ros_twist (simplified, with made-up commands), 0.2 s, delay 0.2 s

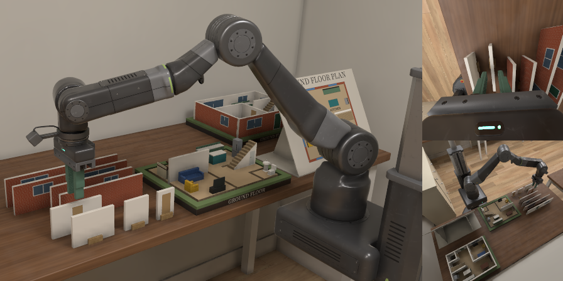R 361 607 907, 0 -1 -100, 100 -1 0, 24. Base. Camera -667 1121 1460, 70 -63 -35, -65 -76 6

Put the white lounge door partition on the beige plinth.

twist: {linear: {x: 0.001, y: -0.004, z: -0.088}, angular: {x: 0.00, y: 0.00, z: 0.00}}
gripper: {position: 0.024}
cmd_vel: {linear: {x: 0.000, y: 0.000}, angular: {z: 0.00}}
